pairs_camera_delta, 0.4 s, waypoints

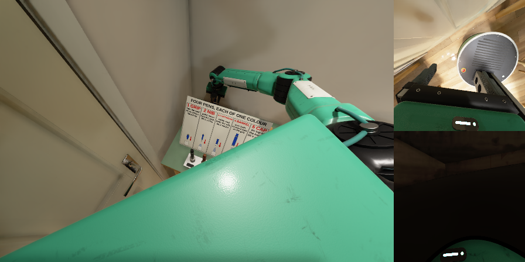R 115 -194 1005, 3 43 90, 93 32 -19, 31. L -295 586 779, 0 49 87, 90 -38 22, 110. Base. Head -26 60. Camera 1673, 0 -50 -87

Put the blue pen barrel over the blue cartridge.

R: position x=+0 y=+15 z=+24 rotation rx=+0.1 ry=+0.0 rz=+0.0 | L: position x=+0 y=+0 z=+0 | base forward=+0 left=+0 turn_left=+0.0
